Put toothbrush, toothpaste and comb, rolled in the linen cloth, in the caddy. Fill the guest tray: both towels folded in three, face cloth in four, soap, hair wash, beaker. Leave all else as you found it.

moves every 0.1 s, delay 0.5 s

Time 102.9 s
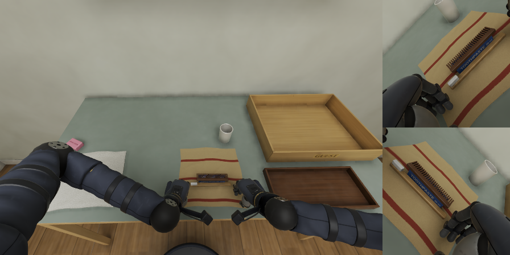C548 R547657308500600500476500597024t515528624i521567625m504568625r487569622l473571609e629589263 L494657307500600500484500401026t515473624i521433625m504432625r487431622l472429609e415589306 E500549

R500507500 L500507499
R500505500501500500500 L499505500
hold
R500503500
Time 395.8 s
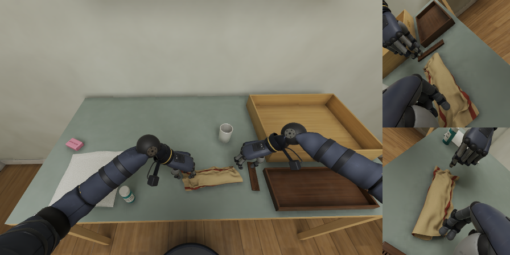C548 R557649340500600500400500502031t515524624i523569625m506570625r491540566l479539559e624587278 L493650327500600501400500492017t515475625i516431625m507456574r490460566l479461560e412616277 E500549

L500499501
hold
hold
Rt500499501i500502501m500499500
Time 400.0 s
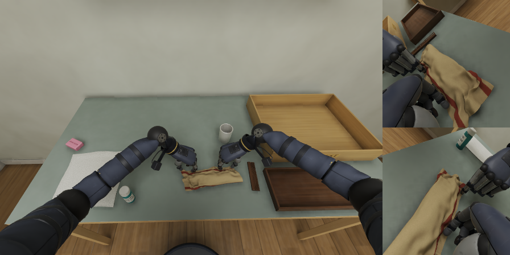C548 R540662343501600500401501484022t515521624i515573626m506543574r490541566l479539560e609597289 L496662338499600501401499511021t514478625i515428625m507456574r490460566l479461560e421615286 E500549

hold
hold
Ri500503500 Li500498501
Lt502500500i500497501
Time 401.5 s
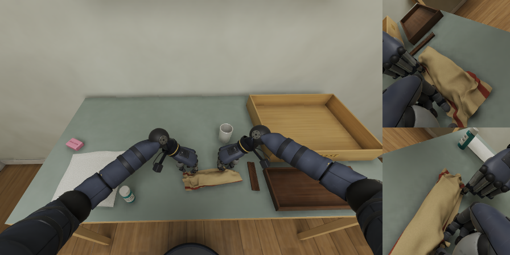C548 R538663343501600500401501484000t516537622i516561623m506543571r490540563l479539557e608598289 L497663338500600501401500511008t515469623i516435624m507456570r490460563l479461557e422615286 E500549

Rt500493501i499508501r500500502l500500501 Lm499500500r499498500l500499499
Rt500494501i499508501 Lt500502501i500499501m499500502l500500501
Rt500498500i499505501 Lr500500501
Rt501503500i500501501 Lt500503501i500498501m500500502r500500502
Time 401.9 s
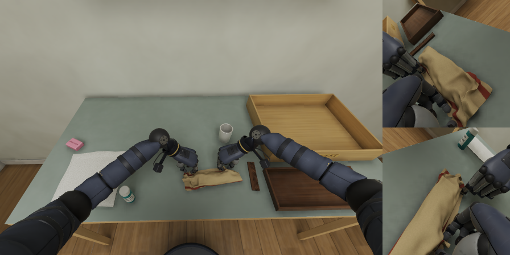C548 R538663343501600500401501484009t515530623i516564624m507543572r490540564l479539558e608598289 L497663338500600501401500511004t516466622i516438624m507456566r490460559l479460554e422615286 E500549

Rt501511498i501493499m500500499r500500498l500500499 L499503500t500504501i500497501m500499504l501501503
Rt502518496i502486496m500500497r500500497l501500497 Lt500505501i499496501m500500504r500500502l501502503
Rt501516496i502485496 Lt500505501i499495501m500499504r500502504l501502503
R501503500t500507498i501492498m500500497r500500497l501501497 L500504500t500505501i499495501m500500502l500500502
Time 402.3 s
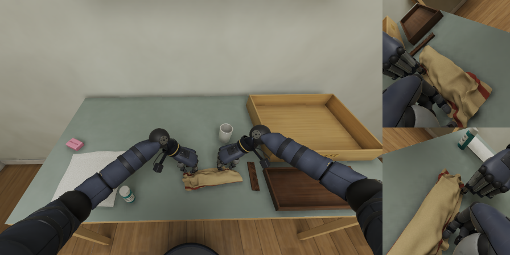C548 R539663343501600500401501484018t515523624i515568625m507543574r490540566l479539559e608598289 L497663338500600501401500512005t515467623i516438624m506456566r490459559l478460554e422615286 E500549

Rt500498501i500499500m500500497r500500497 Lt500505500m500500502r500501503l500500502
Rt499496502i499501501m500500497l500500498 Lt500502500i500499500m500500502
Rt499495502i499503501m500500497r500500497l500500498 L499504500m500500502r500499501l500500501
R500502500t500500501i500499500m500500497l500500498 L500504500t500499500i500501500r500499501l500499501
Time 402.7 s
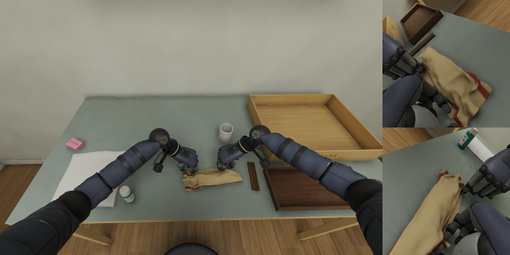C548 R538663343501600500401501484000t516539621i516559623m507543571r490540563l479539557e608598289 L497663338500600501401500512010t515471624i515435625m506456571r490459562l479462557e422615286 E500549

Ri500499500m500500497r500501498l500501498 Lt501490498i501509498m500501500r500499499l500499499
Rt500499501i500501501m500501498 Lt502481495i503517495m500500497r500500497l501499498
R500503500t500498501m500501500r499501500l500501500 Lt502478493i503520493r500500497
Rt500497501i500501501m500500502r499501501l500500502 L499503501i502517494m500500497r500500497l501499497
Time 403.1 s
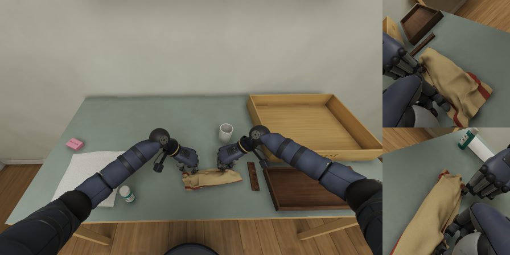C548 R538663343501600500401501484000t516537622i516558623m507543568r490540560l479540554e608598289 L497663338500600501401500511013t515473624i515434625m506456573r490460565l479462559e422615286 E500549

Ri499502501m500500503r500500502 Lt501491497i501509497m500500497r500500497
Rt499497501 Lt501489496i502511496m500500497l500500498
Rt499497501i499503501m499500502r500499503l500500502 Lm500500497r500500497l500500498
R500504500t499498501m499500507r500499506l501498505 L501502501t501487495i502513495m500500497l500500498
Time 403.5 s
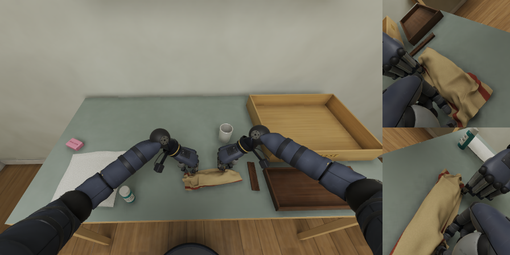C548 R538663343501600500401501484000t516537623i516558624m507544565r490541558l479541553e607598289 L498664337499600501401499512000t516460621i517445622m506456571r490460563l479461557e422616286 E500549

R499504500t500504499i500497499m500500505r500499504l501499504 Lm500500497r500499497l500499498
Rt500509497i501492497m501500500r500501499l501500500 L501502501m500500497l500499498
Rt501511496i502490497m500500497r500500497 Lt501488496i502512496l500499498
Rt501508498i501493498m500500497r500500497l501500497 Lt501489497i502510497m500499498r499499499
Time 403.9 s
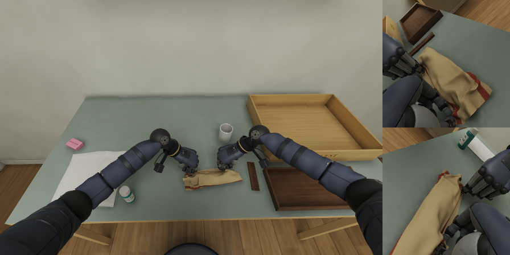C548 R538663343501600500401501484000t516537623i516558624m507544568r490541561l478541555e607598290 L498664338499600501401499512000t516460621i517445623m506456568r490460560l479460555e422615286 E500549

R500503500t501512496i502489496m500500497r500500497l500500498 Lt501486495i502514495l500499499
Rt502516494i503485494m500500497l500500498 L501503500t502484494i503514494r500499499
R499503500t502517493i503484493m500500497r500500497l500500498 Lt502483493i503516493r500499499
Rm500500497r500501497l500501498 L501503500
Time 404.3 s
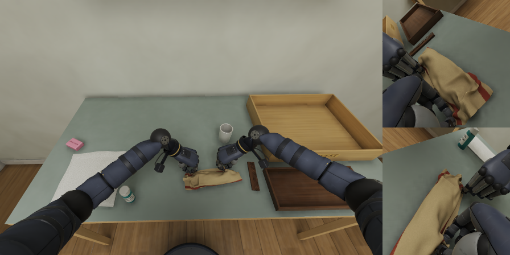C548 R538663343502600500401502484000t515540622i516555623m507544571r490541563l479540557e607598290 L498664338499600501401499511000t516460622i517446623m507456564r490459557l478459552e423615286 E500549

R499503499m500500497l500501498 Lt501483493
Ri502484493m500500497r500501498l500501498
R499503499m500501498l500501498 L501503501i503516493r500499500
Rr499501498
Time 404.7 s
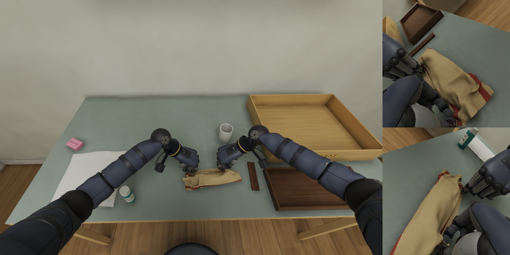C548 R537663343502600500401502484000t516540623i518555624m507544567r490540560l479540554e607598290 L498664338499600501401499511000t516460622i518447624m507455563r490458556l478458551e423615286 E500549

R499503499t501518493m500501499
Rr499501499 Lt502482493
Rr500501500
Ri501483493
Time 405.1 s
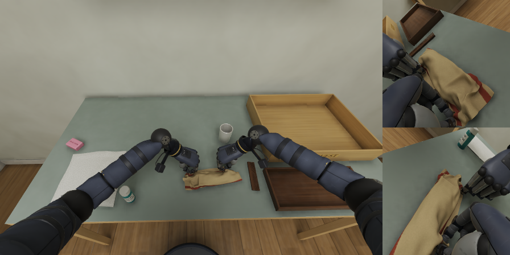C548 R537663343502600500401502484000t516540623i518555624m507544564r490541557l478541552e607598290 L499664338499600501401499511000t515460622i517447624m507455563r490457556l478458551e423616286 E500549

Li503517492
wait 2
Rt502519492i503482492
R500503500 L500502501
R500502501 L500501502
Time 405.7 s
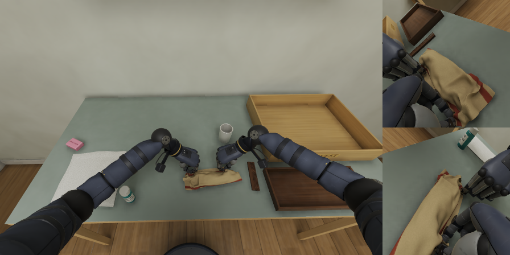C548 R537663343502600500401502484000t515541623i516555624m507545563r490543556l478542551e607598290 L499663338499600501401499511000t515460623i517447624m507455563r490457556l478458551e423615286 E500549

R499500503i496485493 L499500504
R498497505 L497497506
R496495507 L495495508
R494495509500501500500i498486493 L494494511
R492496511 L492495513500499500500
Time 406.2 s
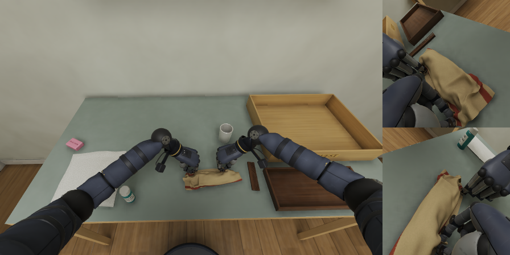C548 R537663343502600500401502484000t513543622i525551623m507545563r490543556l478542551e607598290 L499663338499600501401499511000t515460623i517447624m507455563r490457556l478458551e423615286 E500549

R491497513500502500500 L491497515500498500500
R491498516500502501500 L490499517500497500500
R490499518500502501500 L489499519500497500500
R488499519500502500500 L487499520500497500500
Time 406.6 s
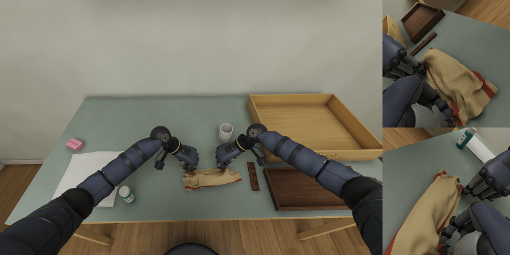C548 R536662345502600500401502484000t508546621i520551623m507545563r490543556l478542551e605598292 L497662340499600501401499511000t515460623i517447624m507455563r490457556l478458551e423614288 E500549

R487498520501502500500e484496515 L485499522501497500500
R486498521501502500500 L484500524501497499500
R484498523500502500500 L483500524500497499500
R484499523500502500500 L483499524500497500500
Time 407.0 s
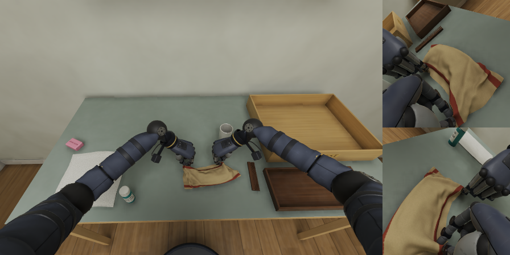C548 R532661351501600499401501486000t508546621i521551623m507545563r490543556l478542551e599598296 L493661347499600500400499508000t515460623i517447624m507455563r490457556l478458551e423612291 E500549

R485499521501502500500 L484500522500497500500
R487500517501502500500 L487500519
R490500513 L490500514500498500500
R494500508 L494500509
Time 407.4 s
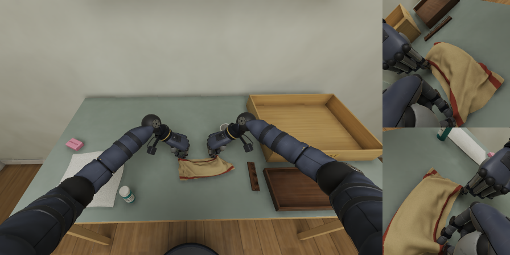C548 R526660360501600500401501489000t508547621i521551623m507545563r490543556l478542551e590597303 L486661357500600501400500504000t515459623i517447624m507455563r490457556l478458551e423609295 E500549

L497500504
hold
hold
hold
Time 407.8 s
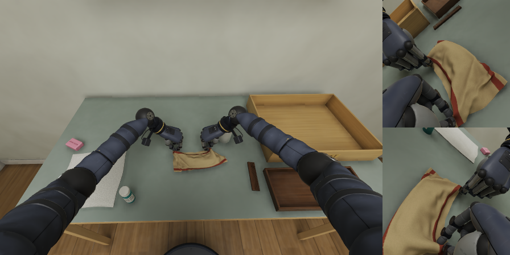C548 R519660368501600500400501492000t508547621i521551623m507545563r490543556l478542551e581596308 L480661366500600500400500500000t515459623i517447624m507455563r490457556l478458551e425605299 E500549

hold
L500500500
hold
R500500500
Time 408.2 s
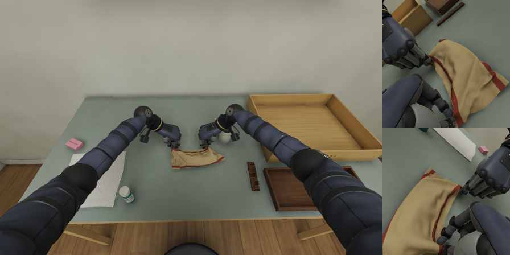C548 R518660369501600500400501492000t508547621i521551623m507545563r490543556l478542551e580596308 L479661367500600500400500499000t515459623i517447624m507455563r490457556l478458551e425604299 E500549

hold
R500497500 L500497499
R500494499 L500493497
R501490497 L499489495
R501487495 L499486494
R501483492 L498482492
R501480490 L498480490
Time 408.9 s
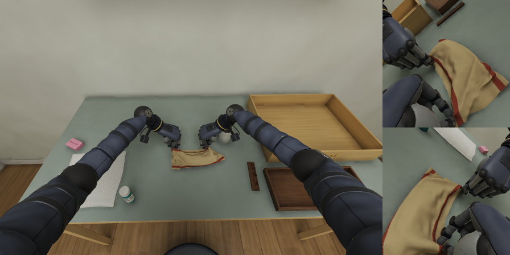C548 R518660369501600500400501492000t508547621i521551623m507545563r490543556l478542551e580595308 L479660367500600500400500499000t515459623i517447624m507455563r490457556l478458551e425604299 E500549

R502479488 L498479488
R503479486 L499479486
R503480483 L499480483
R502480480e520494493 L499481481
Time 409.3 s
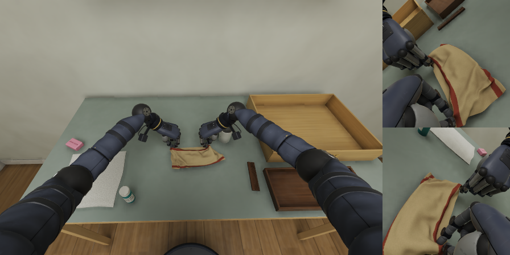C548 R519654367501600500400501492000t508547621i521551623m507545563r490543556l478542551e584594307 L478654365500600501400500499000t515459623i517447624m507455563r490457556l478458551e421604298 E500549

R501481482e518493494 L499481483
R501482486 L498481487
R501483492 L499482493e497499499
R501483498 L499483497
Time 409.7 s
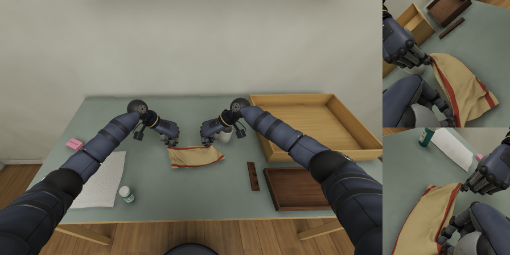C548 R520645361501600500400501492000t508547621i521551623m507545563r490543556l478542551e592593305 L478645359500600501400500499000t515459623i517447624m507455563r490457556l478458551e415604295 E500549

R500484500 L500484500
R500484501 L499484501
R500484501 L500484501
R501483500 L500484501
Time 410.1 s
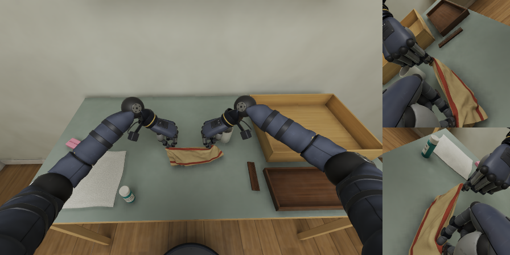C548 R521637355501600500400501492000t508547621i521551623m507545563r490543556l478542551e598590303 L477637353500600501400500499000t515459623i517447624m507455563r490457556l478458551e411604293 E500549

R500484500 L500485501
R500485500 L500485501
R500488500 L500487501
R500489501 L500490500
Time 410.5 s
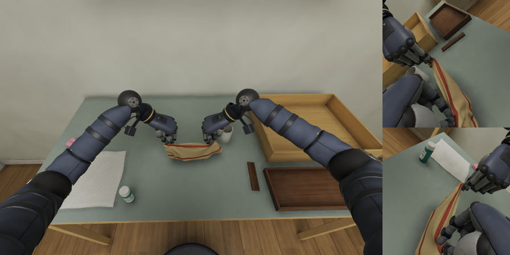C548 R521630356501600500400501492000t508547621i521551623m507545563r490543556l478542551e599587304 L477630353500600501400500499000t515459623i517447624m507455563r490457556l478458551e411602294 E500549

R500492501 L500492500
R500495501 L500494501
R500498500
R500499500 L500499500
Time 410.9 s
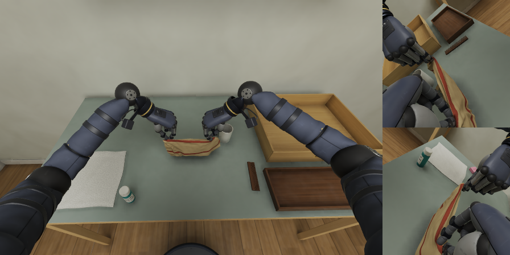C548 R521624356501600500400501492000t508547621i521551623m507545563r490543556l478542551e599585305 L477624354500600500400500499000t515459623i517447624m507455563r490457556l478458551e410600296 E500549

hold
hold
hold
hold
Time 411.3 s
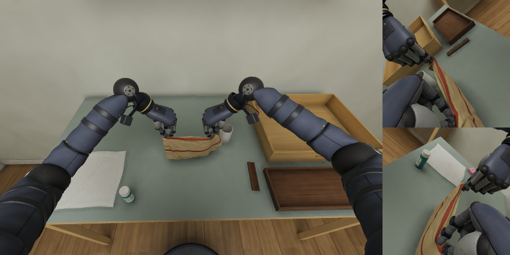C548 R521621356501600500400501492000t508547621i521551623m507545563r490543556l478542551e599584306 L477621354500600500400500499000t515459623i517447624m507455563r490457556l478458551e410599297 E500549

hold
hold
hold
hold
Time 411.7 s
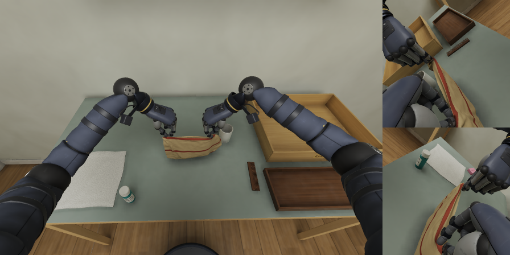C548 R521621356501600500400501492000t508547621i521551623m507545563r490543556l478542551e599584306 L477621354500600500400500499000t515459623i517447624m507455563r490457556l478458551e410599297 E500549

hold
hold
hold
hold
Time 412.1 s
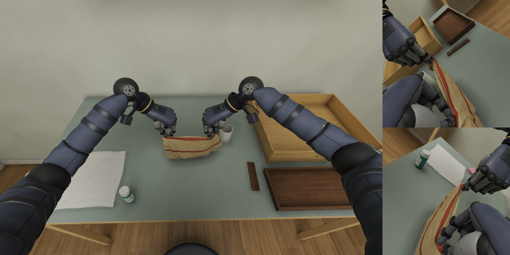C548 R520621356501600500400501492000t508547621i521551623m507545563r490543556l478542551e599584306 L477621354500600500400500499000t515459623i517447624m507455563r490457556l478458551e410599297 E500549

hold
hold
hold
hold
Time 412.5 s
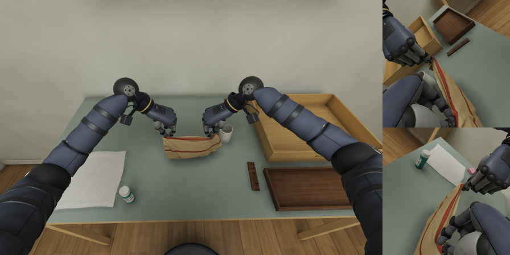C548 R520621356501600500400501492000t508547621i521551623m507545563r490543556l478542551e599584306 L477621354500600500400500499000t515459623i517447624m507455563r490457556l478458551e410599297 E500549

hold
hold
hold
hold
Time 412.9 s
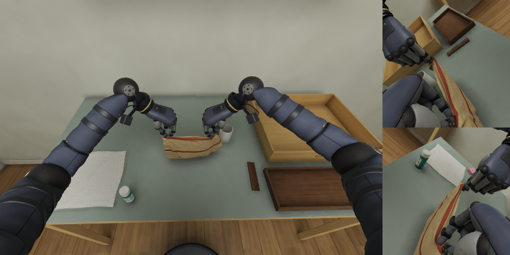C548 R520621356501600500400501492000t508547621i521551623m507545563r490543556l478542551e599584306 L477621354500600500400500499000t515459623i517447624m507455563r490457556l478458551e410599297 E500549

hold
hold
hold
hold
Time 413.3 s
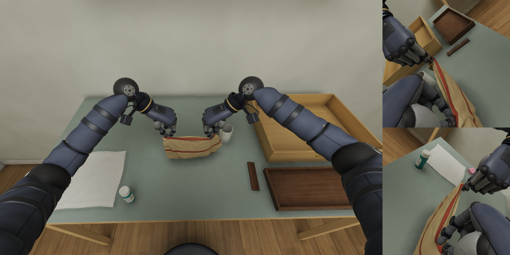C548 R520621356501600500400501492000t508547621i521551623m507545563r490543556l478542551e599584306 L477621354500600500400500499000t515459623i517447624m507455563r490457556l478458551e410599297 E500549

hold
hold
hold
R500498501 L500498500
R501496502 L500496501
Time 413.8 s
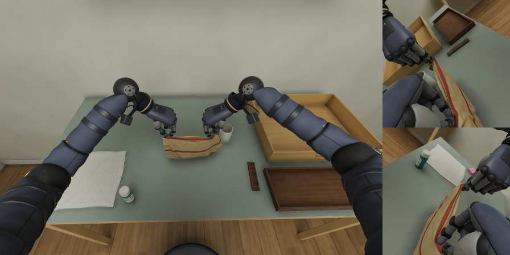C548 R521621356501600500400501492000t508547621i521551623m507545563r490543556l478542551e599584306 L477621354500600500400500499000t515459623i517447624m507455563r490457556l478458551e410599297 E500549

R501493503 L499493502
R500490504 L499491504
R500488505 L499488505
R500487505 L499486505
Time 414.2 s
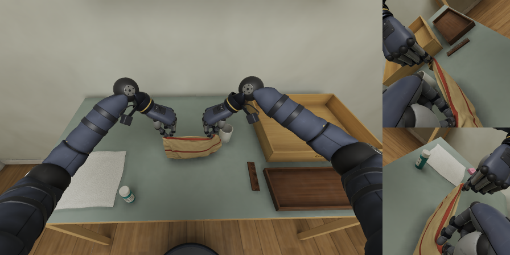C548 R521621356501600500400501492000t508547621i521551623m507545563r490543556l478542551e599584306 L477621354500600500400500499000t515459623i517447624m507455563r490457556l478458551e410599297 E500549

R500487504 L499486505
R501486504 L499486505
R500486504 L499486504
R500486503 L499486504
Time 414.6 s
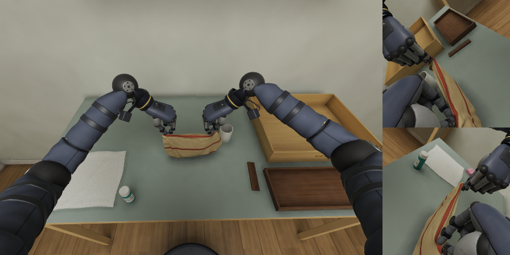C548 R521617358500600500400500492000t508547621i521551623m507545563r490543556l478542551e598582308 L477617355500600500400500499000t515459623i517447624m507455563r490457556l478458551e411597299 E500549

R500486503 L499486503
R500486503 L500486502
R501486503 L500486502
R501485503e501490503 L500486502
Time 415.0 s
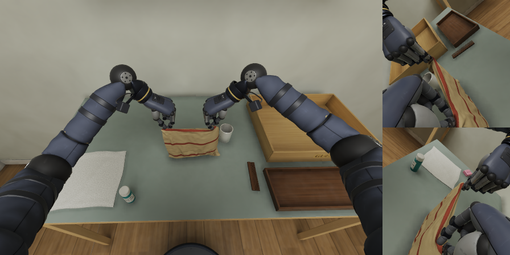C548 R521611360501600500400501492000t508547621i521551623m507545563r490543556l478542551e597579309 L477611357500600500400500499000t515459623i517446624m507455563r490457556l478458551e412593302 E500549

R500486502 L500486502
R500486501 L500486501
R500488501 L500487501
R501490501 L499489501
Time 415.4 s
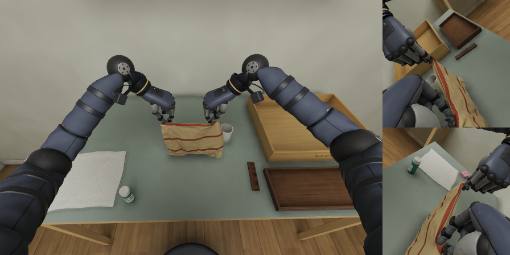C548 R521605361501600500400501492000t508547621i521551623m507545563r490543556l478542551e596577311 L477605359500600500400500499000t515459623i517446624m507455563r490457556l478458551e412590304 E500549

R501492501 L499492501
R500494501 L500494500
hold
hold
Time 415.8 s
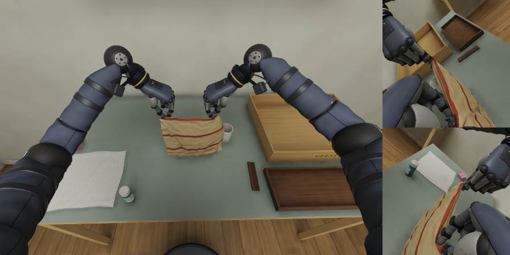C548 R521599362501600500400501492000t508547621i521551623m507545563r490543556l478542551e596573312 L477599359500600501400500499000t515459623i517446624m507455563r490457556l478458551e413587306 E500549

hold
hold
hold
hold
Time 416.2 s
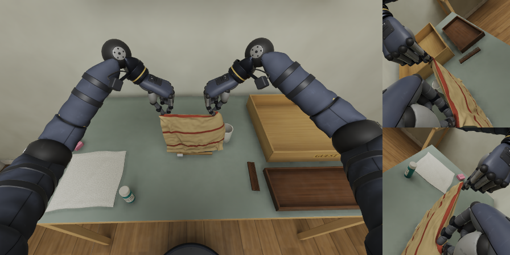C548 R521597362501600500400501492000t508547621i521551623m507545563r490543556l478542551e596572313 L477597360500600500400500499000t515459623i517446624m507455563r490457556l478458551e413586307 E500549

hold
hold
hold
hold
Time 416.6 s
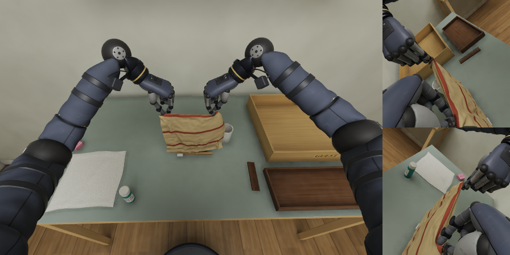C548 R521597362501600500400501492000t508547621i521551623m507545563r490543556l478542551e596572313 L477597360500600500400500499000t515459623i517446624m507455563r490457556l478458551e413586307 E500549

hold
hold
hold
hold
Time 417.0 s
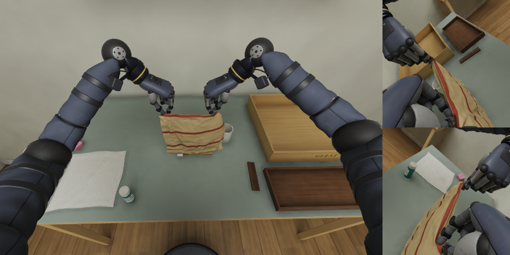C548 R521597362501600500400501492000t508547621i521551623m507545563r490543556l478542551e596572313 L477597360500600500400500499000t515459623i517446624m507455563r490457556l478458551e413586307 E500549

hold
hold
hold
hold
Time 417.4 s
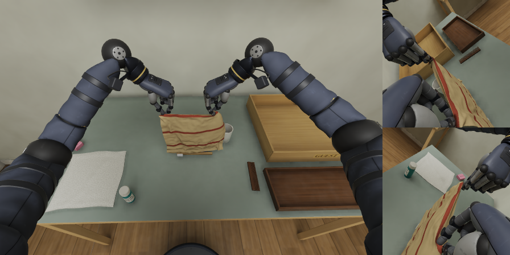C548 R521597362501600500400501492000t508547621i521551623m507545563r490543556l478542551e596572313 L477597360500600500400500499000t515459623i517446624m507455563r490457556l478458551e413586307 E500549

hold
hold
hold
hold
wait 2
